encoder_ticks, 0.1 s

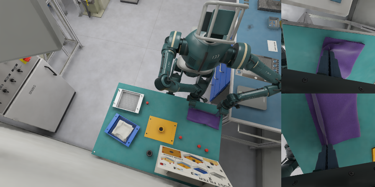R joints 93 0 -123 115 -121 65 38, 328 32 32, 31 5 -95, 95 -4 31, 2. L joints 55 72 -90 134 43 -64 -21, 338 246 30, 30 -8 -95, 95 -4 30, 2. Torso joints 429. Base. Camera 817 -179 1251, -37 -16 -91, -28 96 -5
3108,2052,644,3353,666,2792,2479,2,2674,2868,1028,3570,2539,1323,1806,2,429,0,0,2048

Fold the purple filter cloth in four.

3097,2050,634,3347,652,2788,2485,0,2675,2862,1013,3562,2524,1332,1814,0,431,0,0,2048
